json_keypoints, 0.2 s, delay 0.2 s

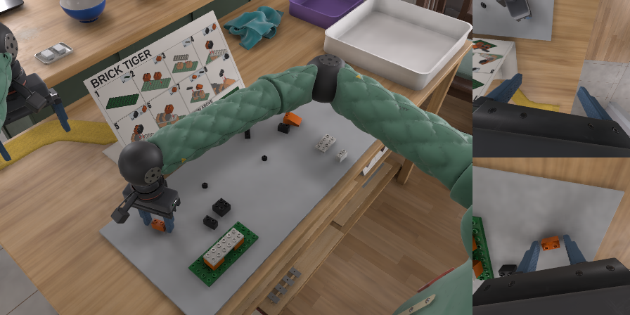R 656 233 26, 0 0 -100, 87 49 0, 48. L 820 367 266, 0 0 -100, 0 100 0, 110. Camera 126 427 829, 52 -42 -74, -64 -76 -2
{"right": {"points": [656.2, 233.4, 146.4, 626.5, 216.6, 26.5, 685.5, 249.8, 26.3]}, "left": {"points": [820.7, 367.2, 385.7, 820.4, 432.1, 265.6, 820.4, 302.1, 265.7]}}

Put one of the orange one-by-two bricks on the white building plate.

{"right": {"points": [656.0, 233.6, 150.1, 639.3, 224.3, 30.1, 672.3, 242.8, 30.1]}}
